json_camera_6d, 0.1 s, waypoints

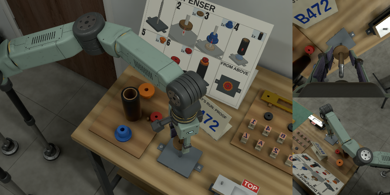R 100 121 977, 4 56 83, 32 78 -54, 46. Camera 1005, -4 -55 -83
{"arm": {"position": [0.100, 0.121, 0.977], "rotation": [0.946, -0.290, 0.145, 0.321, 0.778, -0.540], "gripper": 0.046}}

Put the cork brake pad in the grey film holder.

{"arm": {"position": [0.100, 0.125, 0.983], "rotation": [0.943, -0.297, 0.149, 0.330, 0.782, -0.529], "gripper": 0.041}}
